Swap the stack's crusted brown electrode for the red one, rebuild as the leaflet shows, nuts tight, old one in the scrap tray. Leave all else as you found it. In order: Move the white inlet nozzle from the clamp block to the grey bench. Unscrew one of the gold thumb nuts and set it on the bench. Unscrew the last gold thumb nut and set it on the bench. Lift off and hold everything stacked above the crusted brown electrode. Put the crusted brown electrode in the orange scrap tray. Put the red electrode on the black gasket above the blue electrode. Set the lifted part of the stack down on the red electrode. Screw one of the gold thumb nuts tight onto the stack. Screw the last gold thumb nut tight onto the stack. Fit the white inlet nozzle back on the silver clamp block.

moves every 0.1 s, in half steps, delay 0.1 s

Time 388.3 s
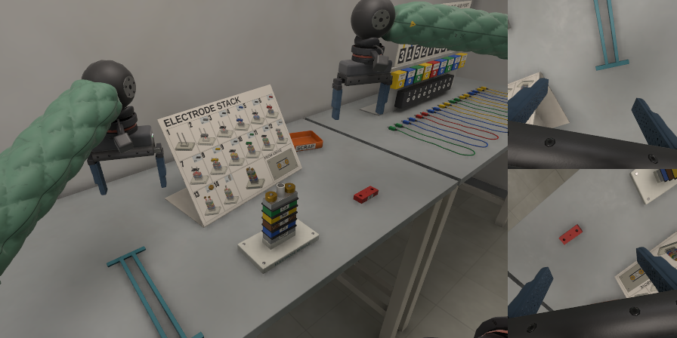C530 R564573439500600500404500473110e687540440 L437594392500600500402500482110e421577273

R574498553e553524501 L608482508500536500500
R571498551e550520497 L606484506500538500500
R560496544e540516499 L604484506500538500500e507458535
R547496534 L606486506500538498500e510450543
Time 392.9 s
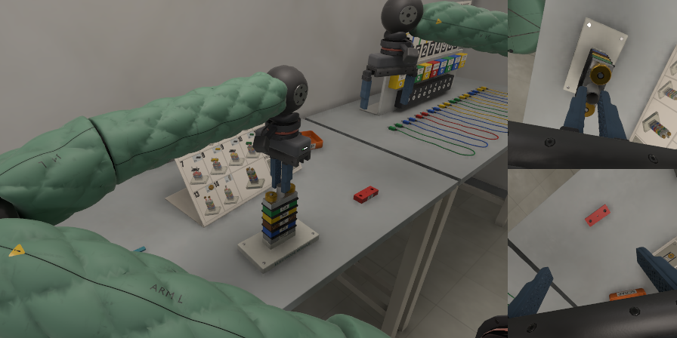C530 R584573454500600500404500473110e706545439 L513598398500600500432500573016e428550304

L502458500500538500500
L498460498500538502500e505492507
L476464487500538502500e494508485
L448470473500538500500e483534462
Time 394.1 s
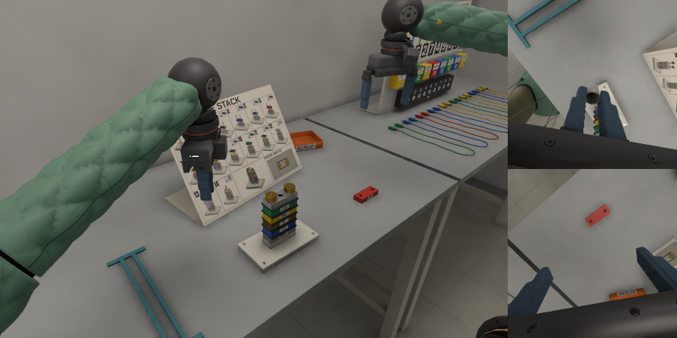C530 R584573454500600500404500473110e707545439 L473593381501600500509500600016e421577275

L450590476500538502500
L470598486500538502500
L489600493500538502500
L497600496500538500500
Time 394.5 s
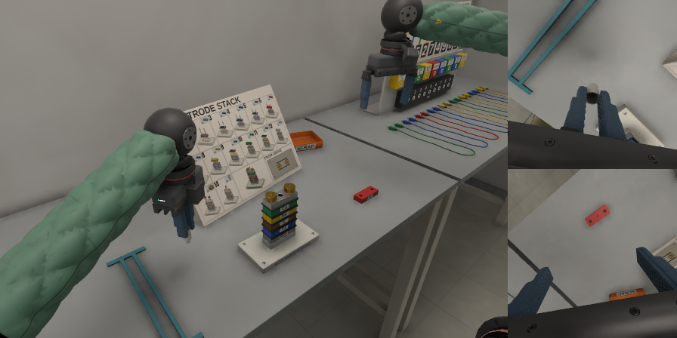C530 R584573454500600500404500473110e707545439 L463614377500600500537500593016e421591264

L502586498500538500500
L502562498502534500500
L502540498502522500500
L502520500
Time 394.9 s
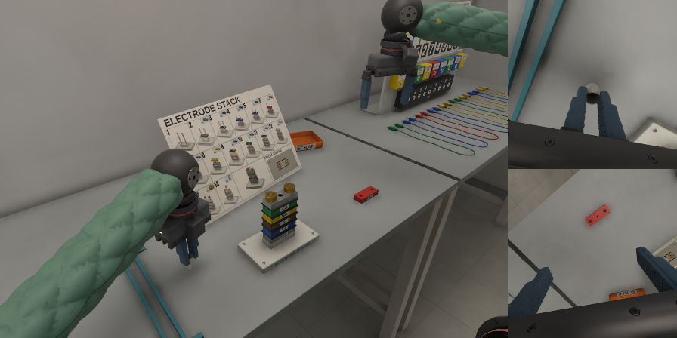C530 R584573455500600500404500473110e706545439 L463632376500600500560500580016e421597259

L504506499
hold
hold
L502498498500500500500
L502498498500500500524
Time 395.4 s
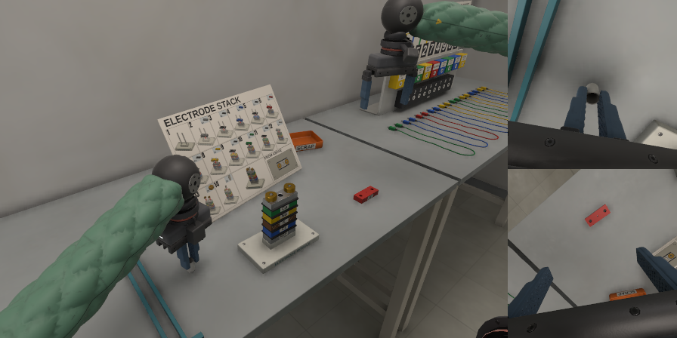C530 R584573454500600500404500473110e706545439 L463633376500600500561500579016e421597259

hold
hold
hold
hold
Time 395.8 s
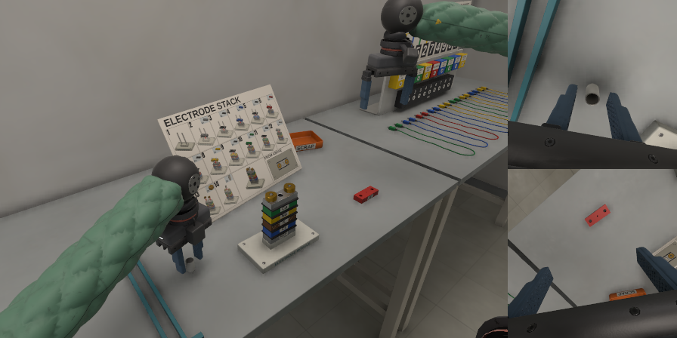C530 R584573454500600500404500473110e706545439 L463634376500600500561500579040e421598259

hold
L504476499500514500500
L504456499500528500500
L504432499500534500500
L506414501500534502500
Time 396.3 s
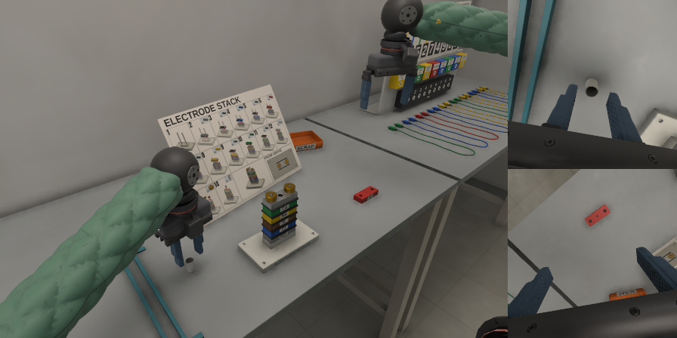C530 R584573454500600500404500473110e706545439 L463628376500600500571500570040e421597259

L515404504500534500500
Re490504503 L525406507500534500500e495452541
L542412512500534500500
L559408520500538500500
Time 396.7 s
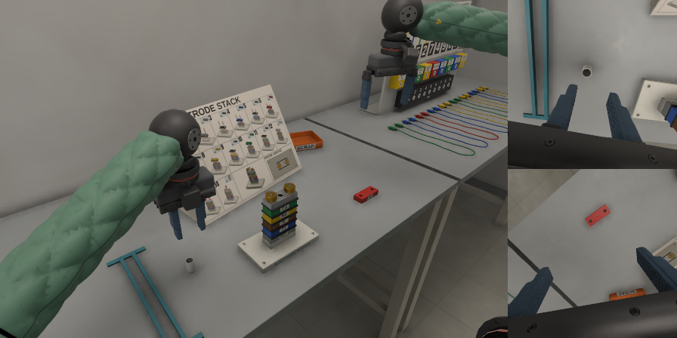C530 R584573454500600500404500473110e707545439 L468607378500600501588499547040e420587267

R504496499 L574430526498536500500
L580458528498534500500
L589472530500534500500e507432570
L591484532500534500500e510434571
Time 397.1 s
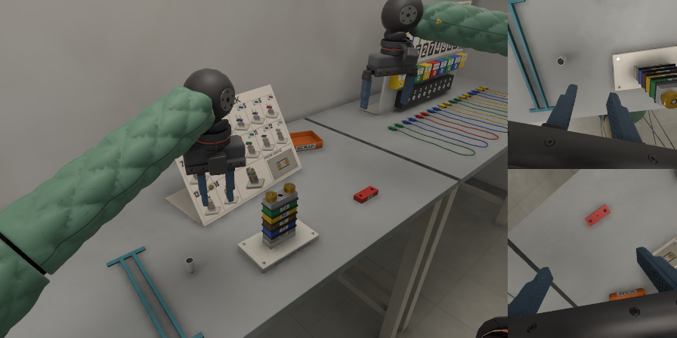C530 R584573455500600500404500473110e706545439 L482596384500600500597500525040e421576278

L591490532502534500500e512442575
L593498532502534500500e517444580
L580510528500534498500e516456571
L563520522500534498500
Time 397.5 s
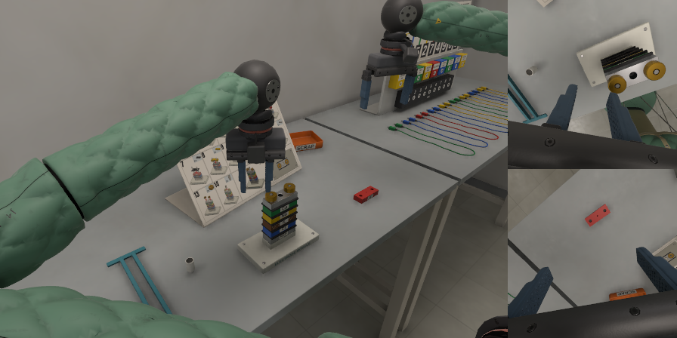C530 R584573455500600500404500473110e706545439 L501595391499600500600501500040e423562293

L534522512500532498500
L512520500502530500500
L501520496502520500500
L502516498
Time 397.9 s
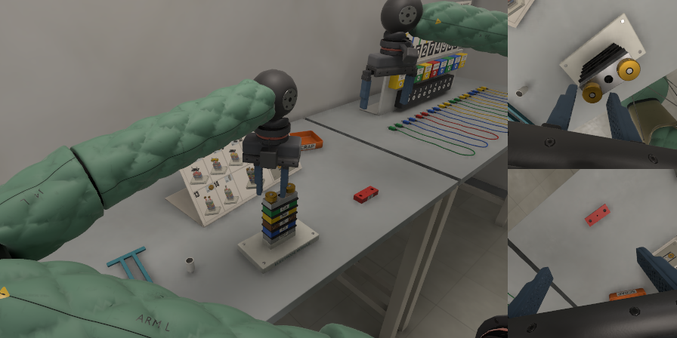C530 R584573455500600500404500473110e706545439 L507601393500600500597500476040e425560300

L502508500
hold
hold
hold
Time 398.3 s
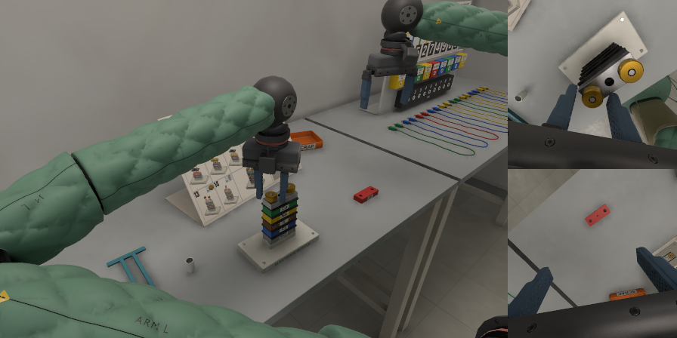C530 R584573455500600500404500473110e706545439 L507603394500600500597500475040e424562300

hold
hold
L504496499500500500460
hold
hold
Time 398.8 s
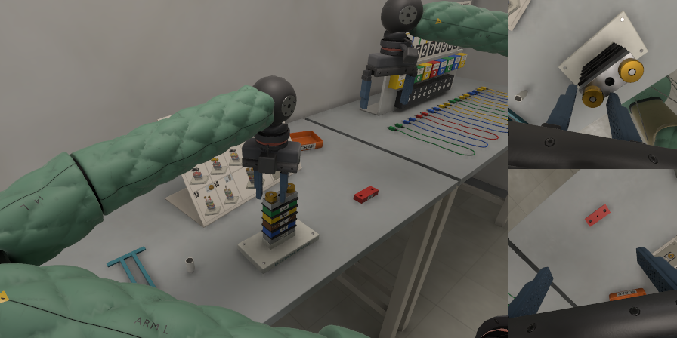C530 R584573455500600500404500473110e706545439 L507603393500600500597500475040e424562300

hold
hold
hold
L502498498500476500500
L502498498500432500500e504488503
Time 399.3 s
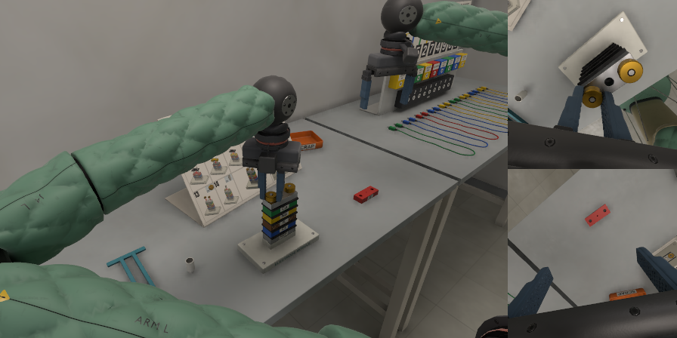C530 R584573455500600500404500473110e706545439 L507603394500600500597500475024e424562300

L502496498500402500500
L502496498500390500500e506484503
L502496498500392500500
L502496498500394500500e507484505
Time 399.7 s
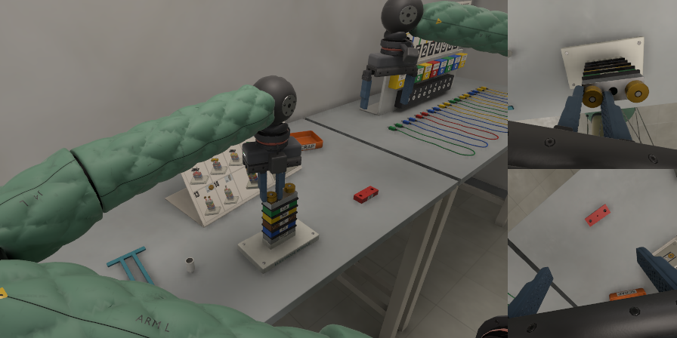C530 R584573455500600500404500473110e706545439 L507603394500600500592500538024e425559299

L502496498500390500500
L502496498500392500500e507484505
L502496498500392500500
L502496498500394500500e506482503
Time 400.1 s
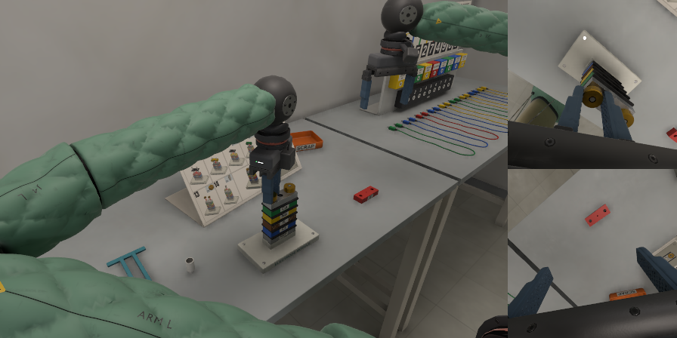C530 R584573455500600500404500473110e706545439 L507603394500600500526500596024e426555298

L502496498500390500500
L502496498500390500500e508480503
L502496498500392500500
L502496498500390500500e508480503
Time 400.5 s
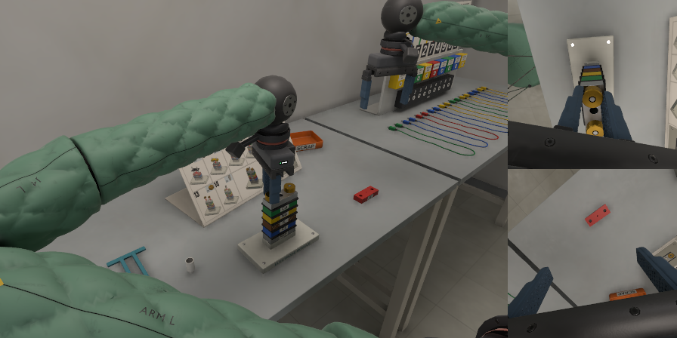C530 R584573455500600500404500473110e706545439 L507603394500600500457500590024e427553297

L502496498500390500500
L502496498500390500500e508478503
L502496498500392500500
L502496498500394500500e510474503
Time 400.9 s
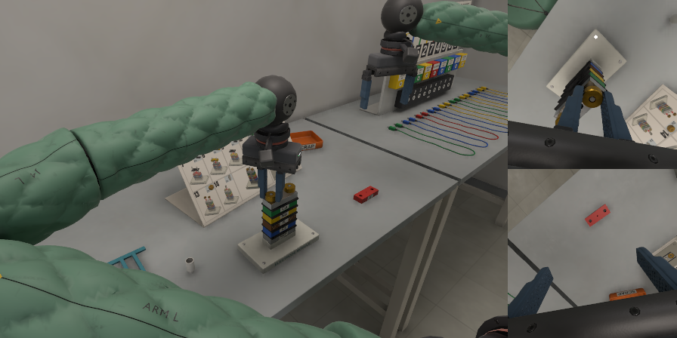C530 R584573455500600500404500473110e706545439 L507602394500600500404500529024e428549295

L502496498500394500500
L502496498500392500500e512474502
L502496498500394500500
L502496498500392500500e514470502
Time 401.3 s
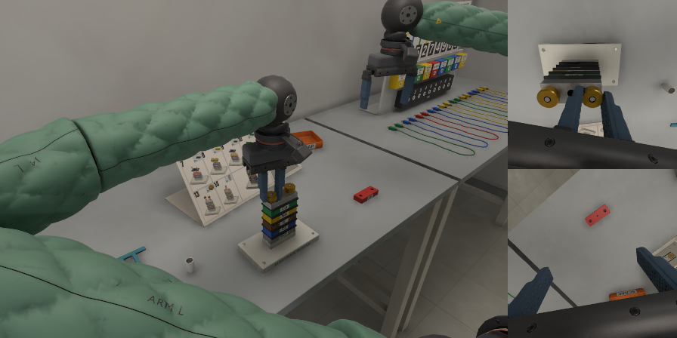C530 R584573455500600500404500473110e706545439 L507602394500600500413500451024e430544294

L502496498500394500500e505488507
L502496498500398500500
L502496498500398500500
L504496497500396500500
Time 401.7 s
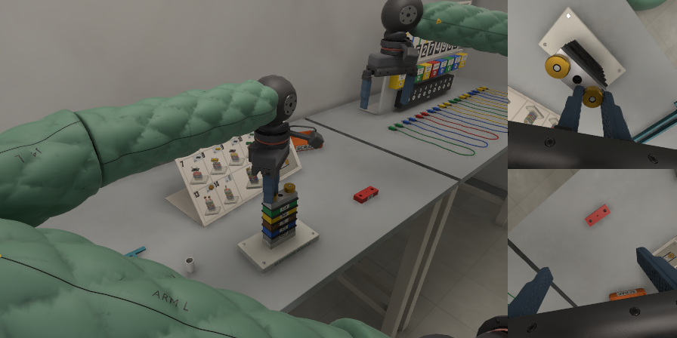C530 R584573455500600500404500473110e706545439 L507602394500600500484500401024e432540293

L502496498500398500500e512476502
L502496498500408500500
L502498498500418500500e518466502
L502498498500440500500e522458501
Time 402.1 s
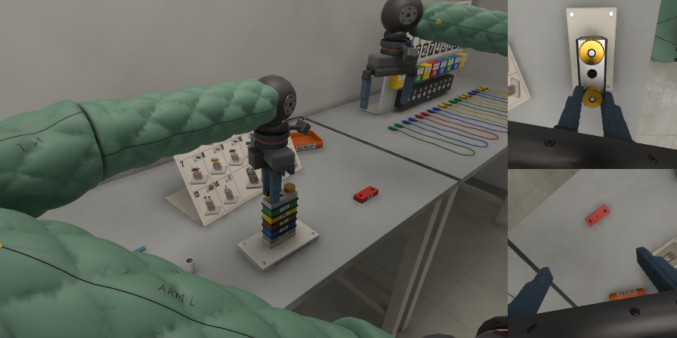C530 R584573455500600500404500473110e706545439 L507602394500600500547500412024e433537292

L502498498500472500500
hold
hold
hold
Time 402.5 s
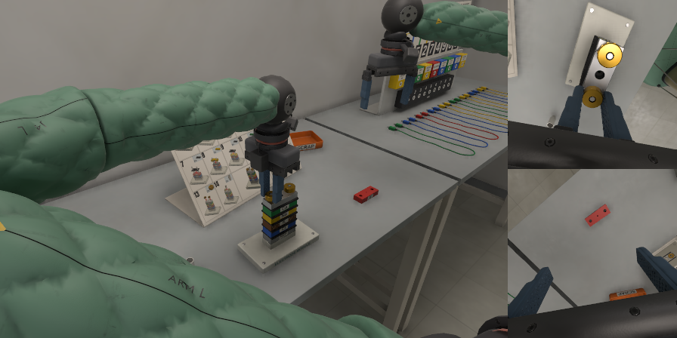C530 R584573455500600500404500473110e706545439 L507602394500600500569500428024e436532290

L502498498500500502510
hold
L502498498500502500500
L504496499500502500500
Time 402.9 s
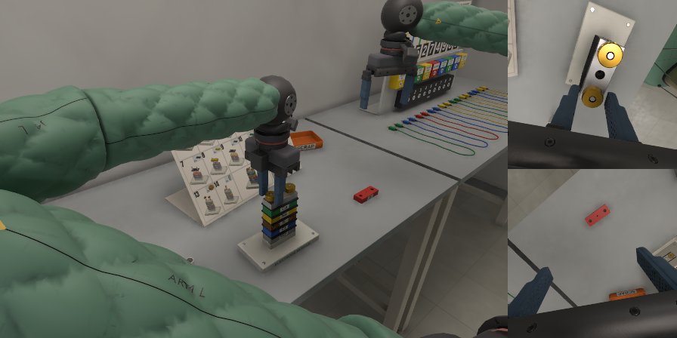C530 R584573455500600500404500473110e706545439 L507603393500600500569500428034e436532290

L504496499500526500500
L504496499500570500500e490520517
L502498498500598500500
L502496498500608502500e485530520
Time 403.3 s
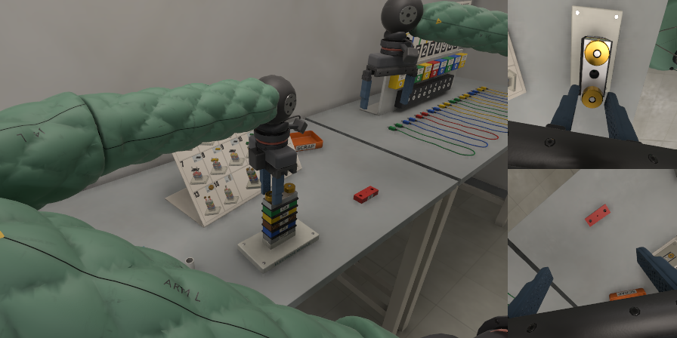C530 R584573455500600500404500473110e706545439 L507602394500600500541500409034e435534291

L502496498500610500500
L504496497500608500500e489526520
L504498499500610500500
L504498499500610500500e492520517
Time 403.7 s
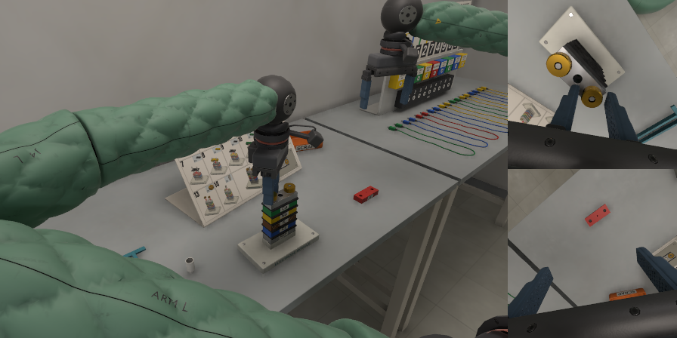C530 R584573455500600500404500473110e706545439 L507602393500600500460500408034e431541293

L502498498500608500500
L502496498500612500500e492520517
L502496498500608500500
L504498499500610500500e494516517
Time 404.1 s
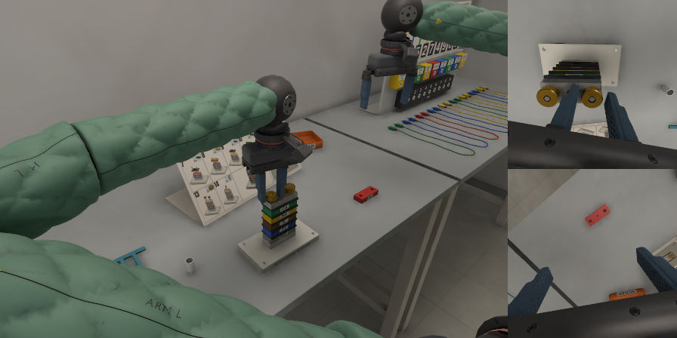C530 R584573455500600500404500473110e706545439 L507602394500600500406500467034e429546295

L502498498500610500500
L502496498500610502500e494518515
L502498500500608502500
L504496499500612500500e496514517
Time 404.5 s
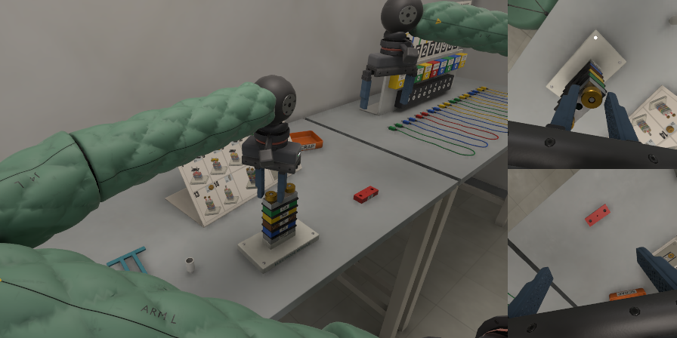C530 R584573455500600500404500473110e706545439 L507602394500600500418500557034e427552297

L504498497500610500500
L502498498500608500500e496514513
L502498498500606500500
L504496497500610500500e498512514
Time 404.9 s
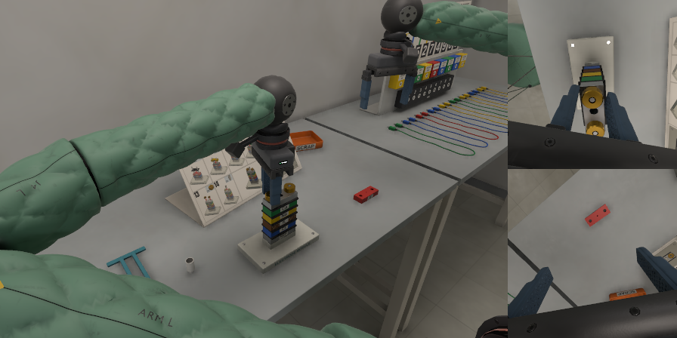C530 R584573455500600500404500473110e706545439 L507602394500600500476500597034e426555298

L504496499500610500500
L502496500500610500500e498514514
L502498498500610500500
L504498497500612500500e498510512
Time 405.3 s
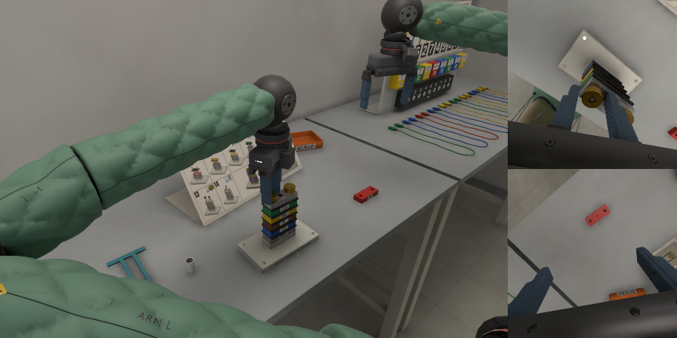C530 R584573455500600500404500473110e706545439 L507602393500600500564500577034e425559299

L504496499502584500500
L502496498502540500500
L502498498
hold
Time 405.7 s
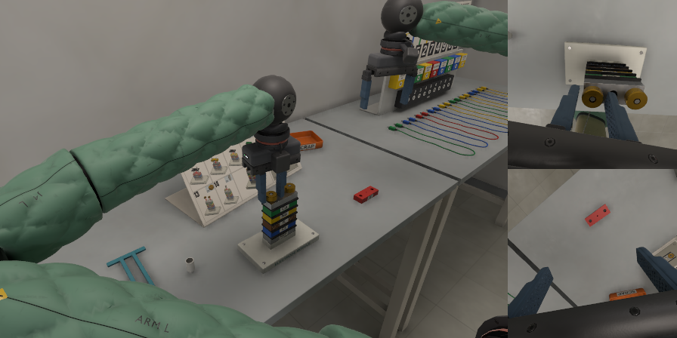C530 R584573455500600500404500473110e706545439 L507602393500600500588500547034e425560299

L502496500500498502466
hold
hold
hold
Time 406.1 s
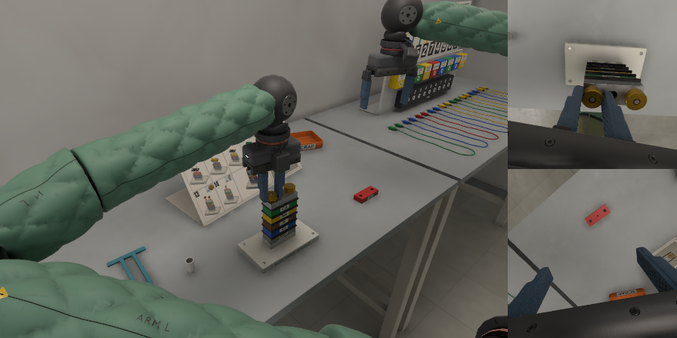C530 R584573455500600500404500473110e706545439 L507602394500600500588500547025e425560300

hold
hold
L504496497500476500500
L504496497500432500500e503492506
L504496497500402500500
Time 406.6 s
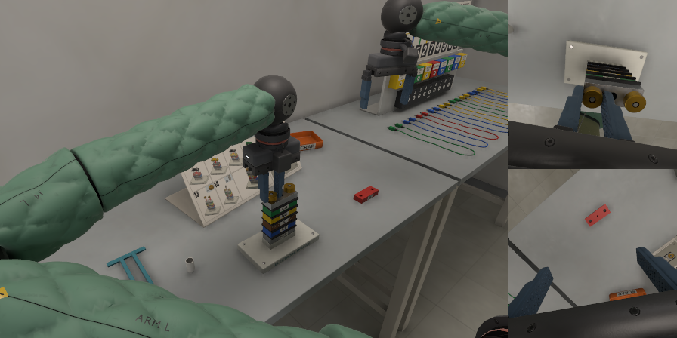C530 R584573455500600500404500473110e706545439 L507602394500600500580500559025e425560300

L504496497500392500500e504484501
L504496497500388500500
L504496497500392500500e504484501
L504496497500388500500
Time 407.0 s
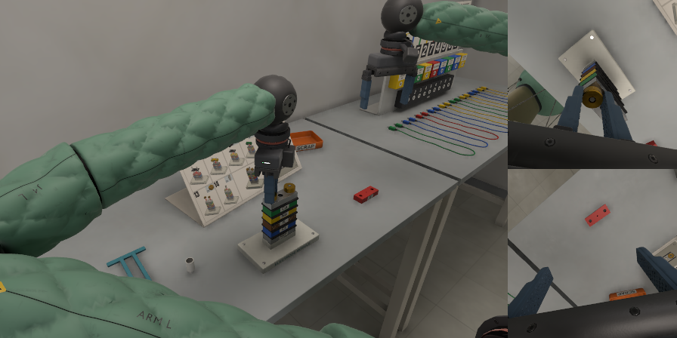C530 R584573455500600500404500473110e706545439 L507602394500600500512500599025e425557299

L504496497500388500500e506482501
L504496497500390500500
L504496497500390500500e506482501
L504496497500392500500
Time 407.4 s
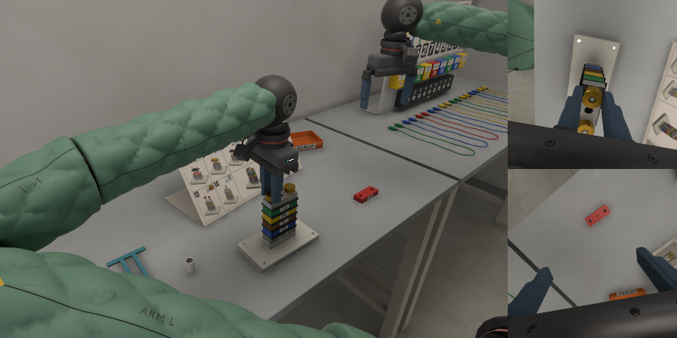C530 R584573455500600500404500473110e706545439 L507602394500600500435500576025e427553297

L502496498500390500500e508480501
L502496500500392500500
L502496500500390500500e508478501
L502496500500388500500
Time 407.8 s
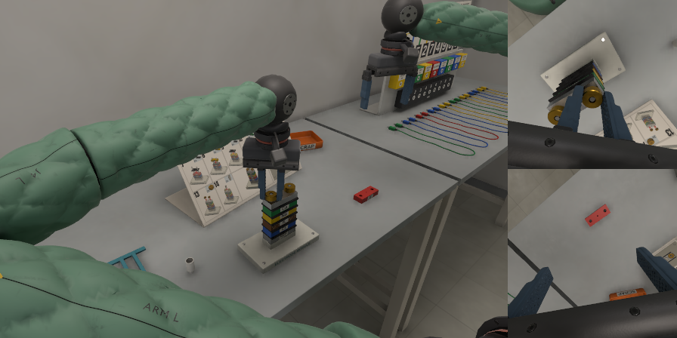C530 R584573455500600500404500473110e706545439 L507602393500600500400500504025e428550296

L502496500500388500500e508476501
L502496498500390500500
L502496498500390500500e512474500
L502496498500390502500
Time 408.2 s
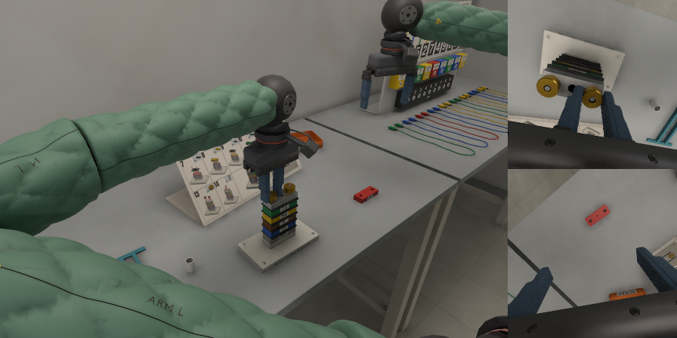C530 R584573455500600500404500473110e706545439 L507602393500600500430500428025e430545294

L502496498500390502500e514470502
L502496498500390500500e516466502
L502496498500392500500
L502496498500390502500e518464502
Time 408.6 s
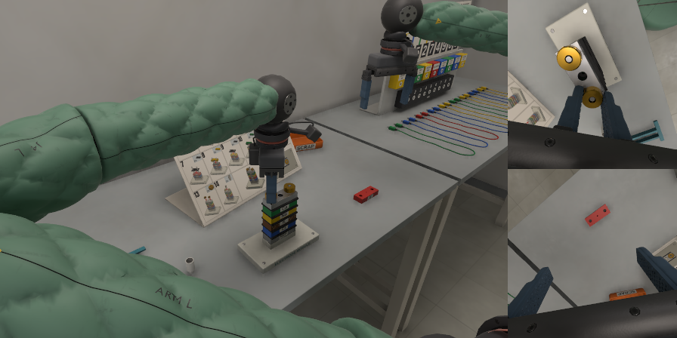C530 R584573455500600500404500473110e706545439 L508602394500600500516500401025e433538292

L502496498500388502500
L502496498500414500500e519468504
L502496498500458500500
hold
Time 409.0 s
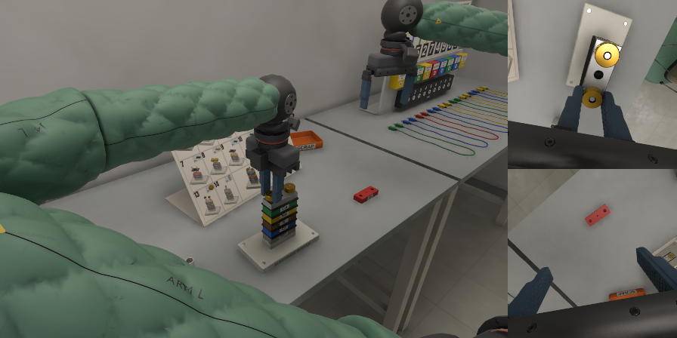C530 R584573455500600500404500473110e706545439 L507602394500600500568500427025e436532290

hold
L502496498500500500510
L502496498500500500509
hold
hold
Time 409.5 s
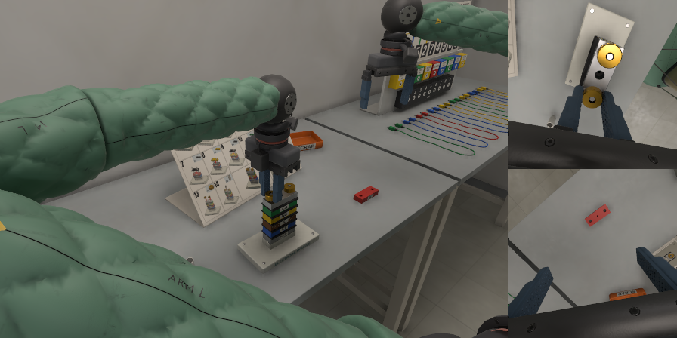C530 R584573455500600500404500473110e706545439 L507602394500600500570500428033e436532290

L504498497500510500500
L504498499500548502500
L502498500500588502500e489524520
L502496498500604500500
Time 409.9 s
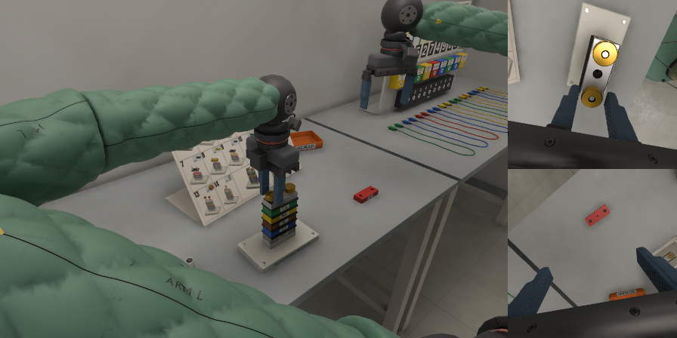C530 R584573455500600500404500473110e706545439 L508602394500600500549500413034e434535291

L502496498500608500500e486530518
L502498498500610500500
L504498497500608500500e491522519
L504498497500608500500
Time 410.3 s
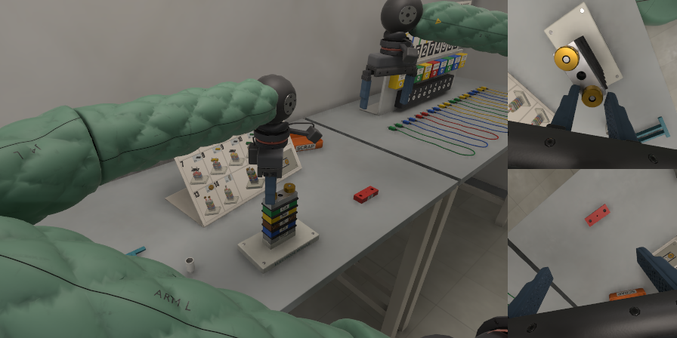C530 R584573455500600500404500473110e706545439 L507602394500600500479500402034e432541293

L504496499500610500500e491522519
L502498500500612500500
L502496498500610502500e492522519
L502498498500608502500e494518517
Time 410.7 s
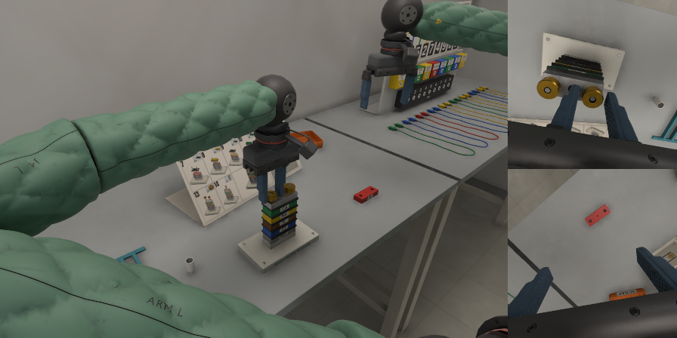C530 R584573455500600500404500473110e706545439 L507602394500600500414501449034e429546294

L504496497500610500500
L504496497500610500500e496516517
L502498500500610500500
L502498500500610502500e496514517
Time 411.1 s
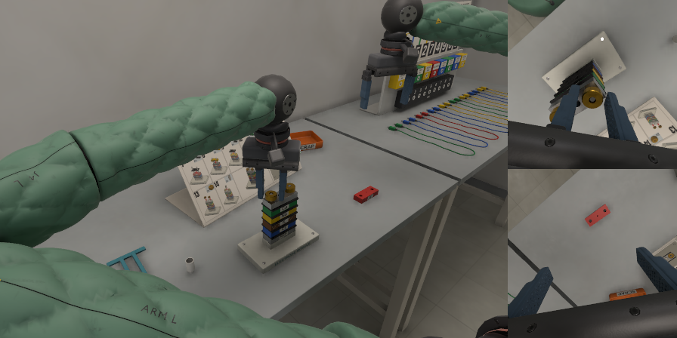C530 R584573455500600500404500473110e706545439 L507602393500600500404500529034e427550296

L502498498500608502500
L504496497500610500500e496516515
L502496498498612500500
L502496500500610500500e498512514
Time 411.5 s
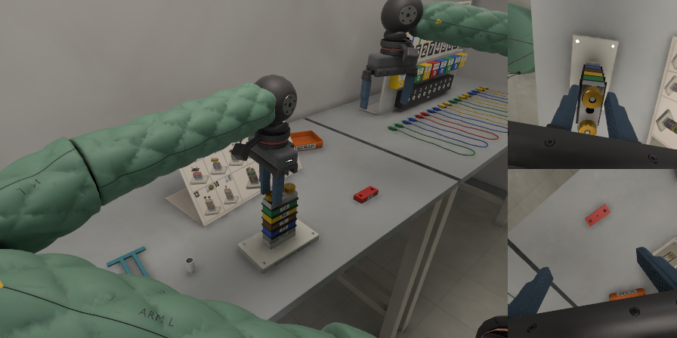C530 R584573455500600500404500473110e706545439 L507602393500600500466500594034e426555298

L504498499500608500500
L504496497500608500500e498510512
L502498498500612500500
L502496498500610500500e496514513
